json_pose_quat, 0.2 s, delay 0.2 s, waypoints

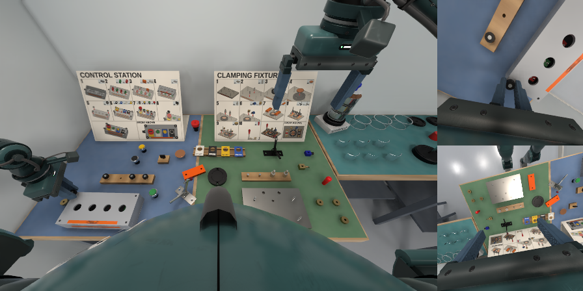R 377 -177 1241, 0 0 -100, 0 100 0, 110. L 325 477 932, 0 -1 -100, -94 -35 0, 18. Base. Head 0 50. Camera 106 -1 1430, 64 0 -77, 0 -100 0
{"right": {"position": [0.377, -0.177, 1.241], "rotation": [0.000, 0.000, -1.000, 0.000], "gripper": 0.110}, "left": {"position": [0.325, 0.477, 0.932], "rotation": [0.005, 0.820, -0.572, 0.004], "gripper": 0.018}, "base": [0.000, 0.000, 0.000], "head": [-0.001, 0.874]}

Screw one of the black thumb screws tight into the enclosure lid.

{"left": {"position": [0.325, 0.479, 0.931], "rotation": [0.001, 0.459, -0.888, 0.007], "gripper": 0.000}, "base": [0.000, 0.001, 0.000], "head": [-0.003, 0.872]}
